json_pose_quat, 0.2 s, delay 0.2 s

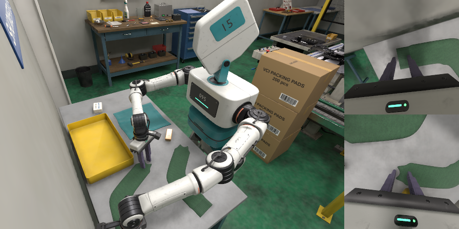R 458 -3 839, -3 13 -99, 87 48 4, 40. L 653 292 837, 4 -5 -100, -10 -99 5, 40. Base. Camera 702 557 1636, -44 -65 -62, -85 53 6
{"right": {"position": [0.458, -0.003, 0.839], "rotation": [0.045, -0.505, -0.860, -0.051], "gripper": 0.040}, "left": {"position": [0.653, 0.292, 0.837], "rotation": [0.024, 0.998, -0.049, 0.019], "gripper": 0.040}, "base": [0.000, 0.000, 0.000]}

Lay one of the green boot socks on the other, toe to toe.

{"right": {"position": [0.458, -0.003, 0.838], "rotation": [0.045, -0.505, -0.860, -0.052]}, "left": {"position": [0.653, 0.292, 0.835], "rotation": [0.024, 0.998, -0.048, 0.020]}}
